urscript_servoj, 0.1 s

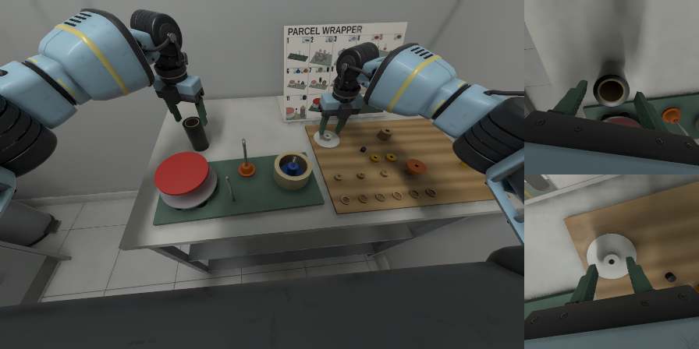R joints 116 32 -84 62 -96 91 -150, 651 -272 50, 0 0 -100, 1 -100 0, 46. L joints 123 18 -87 54 -90 94 -163, 664 173 112, 0 0 -100, -32 -95 0, 76. Torso joints 353. Base. Head -5 54. Camera 205 -6 443, 58 -5 -81, -8 -100 0
servoj([2.0162, 0.5520, -1.4701, 1.0882, -1.6677, 1.5817, -2.6165]) # right
rq_move(148) # right
servoj([2.1493, 0.3172, -1.5213, 0.9412, -1.5777, 1.6460, -2.8411]) # left
rq_move(79) # left
set_torso([0.353])
set_base([0.000, 0.000, 0.0000])
set_head([-0.0804, 0.9492])

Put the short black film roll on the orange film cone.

servoj([2.1405, 0.3151, -1.5239, 0.9363, -1.5817, 1.6364, -2.8443]) # left
